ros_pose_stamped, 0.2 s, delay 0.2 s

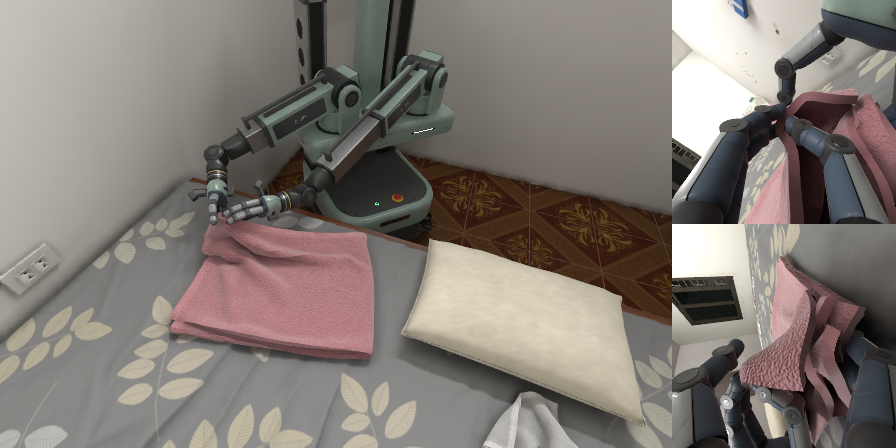R 362 -660 86, 93 -20 -31, -30 6 -95, 88, tips 0 -53 146, 12 52 147, -12 52 147. L 376 -623 126, 25 -95 19, -47 -28 -84, 0, tips 0 5 144, 12 -4 147, -12 -6 147. Camera 1068 -612 775, -63 28 -73, 39 92 1
right_pose: {position: {x: 0.3621, y: -0.6597, z: 0.0864}, orientation: {x: -0.508, y: 0.628, z: -0.460, w: 0.368}}
right_gripper: {position: 0.0879}
right_thumb: {thumb_x: 0.0000, thumb_y: -0.0529, thumb_z: 0.1456}
right_index: {index_x: 0.0115, index_y: 0.0519, index_z: 0.1468}
right_middle: {middle_x: -0.0115, middle_y: 0.0522, middle_z: 0.1469}
left_pose: {position: {x: 0.3760, y: -0.6226, z: 0.1264}, orientation: {x: 0.250, y: -0.587, z: 0.761, w: 0.115}}
left_gripper: {position: 0.0000}
left_thumb: {thumb_x: 0.0000, thumb_y: 0.0049, thumb_z: 0.1439}
left_index: {index_x: 0.0115, index_y: -0.0037, index_z: 0.1474}
left_middle: {middle_x: -0.0115, middle_y: -0.0058, middle_z: 0.1467}

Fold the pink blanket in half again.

right_pose: {position: {x: 0.3632, y: -0.6596, z: 0.0894}, orientation: {x: -0.508, y: 0.628, z: -0.460, w: 0.368}}
right_gripper: {position: 0.0959}
right_thumb: {thumb_x: 0.0000, thumb_y: -0.0579, thumb_z: 0.1456}
right_index: {index_x: 0.0115, index_y: 0.0569, index_z: 0.1468}
right_middle: {middle_x: -0.0115, middle_y: 0.0572, middle_z: 0.1469}
left_pose: {position: {x: 0.3788, y: -0.6238, z: 0.1252}, orientation: {x: 0.252, y: -0.592, z: 0.758, w: 0.107}}
left_thumb: {thumb_x: 0.0000, thumb_y: -0.0204, thumb_z: 0.1279}
left_index: {index_x: 0.0115, index_y: 0.0201, index_z: 0.1334}
left_middle: {middle_x: -0.0115, middle_y: 0.0164, middle_z: 0.1340}
